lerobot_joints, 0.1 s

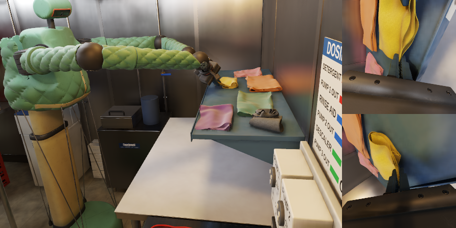R joints 97 26 -105 73 -58 36 -110, 1020 26 1276, 31 66 -68, -47 -52 -71, 5. L joints 88 37 -92 95 42 -66 -18, 996 141 1277, 76 2 -65, -65 -3 -76, 4. Torso joints 911. Base. Camera 1226 -1417 1646, -30 89 -34, 95 29 -8
{"right_j1.pos": 96.7, "right_j2.pos": 25.5, "right_j3.pos": -105.0, "right_j4.pos": 73.4, "right_j5.pos": -58.4, "right_j6.pos": 36.5, "right_j7.pos": -110.0, "right_grip.pos": 4, "left_j1.pos": 88.4, "left_j2.pos": 36.9, "left_j3.pos": -91.6, "left_j4.pos": 94.5, "left_j5.pos": 42.1, "left_j6.pos": -65.6, "left_j7.pos": -18.4, "left_grip.pos": 4, "t1.pos": 910.8, "forward.pos": 0.0, "left.pos": 0.0, "turn_left.pos": 0.0}

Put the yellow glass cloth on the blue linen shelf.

{"right_j1.pos": 96.6, "right_j2.pos": 25.6, "right_j3.pos": -105.2, "right_j4.pos": 73.5, "right_j5.pos": -58.5, "right_j6.pos": 36.5, "right_j7.pos": -109.8, "right_grip.pos": 4, "left_j1.pos": 88.4, "left_j2.pos": 36.8, "left_j3.pos": -91.6, "left_j4.pos": 94.5, "left_j5.pos": 42.2, "left_j6.pos": -65.6, "left_j7.pos": -18.4, "left_grip.pos": 3, "t1.pos": 910.7, "forward.pos": 0.0, "left.pos": 0.0, "turn_left.pos": 0.0}
